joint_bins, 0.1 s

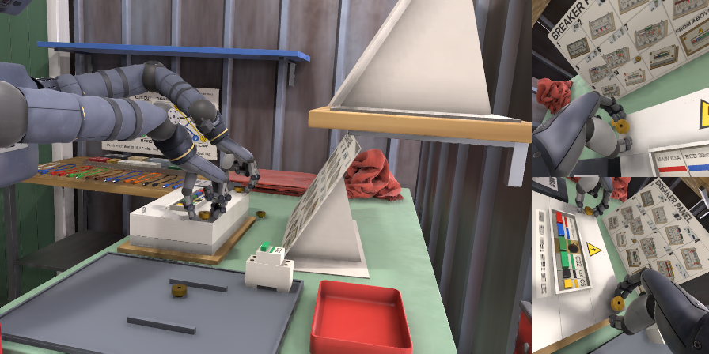R joints 93 33 -95 99 72 -54 35, 572 -35 922, 0 0 -100, 78 63 0, 35, tips 15 22 125, 24 72 126, 6 72 126, -10 41 64, -22 40 57. L joints 112 46 -121 102 65 -58 74, 606 238 920, -1 0 -100, -99 -14 1, 34, tips 15 -22 124, 24 -71 125, 7 -71 125, -10 -40 63, -21 -38 57. Torso joints 624. Base. Camera 774 -968 1192, -8 98 -19, 99 9 5

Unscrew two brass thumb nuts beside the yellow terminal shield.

129 123 128 130 115 111 163 93 128 128 128 128 128 128 128 128 128 128 128 128 128 128 128 127 133 129 123 149 143 83 90 128 128 128 128 128 128 128 128 128 128 128 129 128 128 128 127 128 128 128
